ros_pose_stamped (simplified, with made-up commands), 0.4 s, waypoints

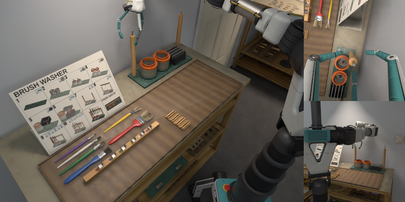R 647 -521 254, 16 9 -98, 46 -89 0, 86, tips 0 -49 199, 43 24 199, -43 24 200. Base. Camera 532 499 851, 0 -70 -72, -100 -2 2
pose: {position: {x: 0.6472, y: -0.5206, z: 0.2536}, orientation: {x: -0.968, y: -0.234, z: -0.091, w: 0.024}}
gripper: {position: 0.0857}
thumb: {thumb_x: 0.0000, thumb_y: -0.0492, thumb_z: 0.1995}
index: {index_x: 0.0429, index_y: 0.0244, index_z: 0.1992}
middle: {middle_x: -0.0426, middle_y: 0.0245, middle_z: 0.1996}
base: {forward: 0.0000, left: 0.0000, turn_left: 0.000}

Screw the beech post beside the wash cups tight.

pose: {position: {x: 0.6461, y: -0.5170, z: 0.2544}, orientation: {x: -0.981, y: -0.195, z: -0.005, w: 0.000}}
thumb: {thumb_x: 0.0000, thumb_y: -0.0496, thumb_z: 0.1994}
index: {index_x: 0.0425, index_y: 0.0247, index_z: 0.1995}
middle: {middle_x: -0.0423, middle_y: 0.0247, middle_z: 0.1997}
base: {forward: -0.0001, left: 0.0002, turn_left: 0.000}
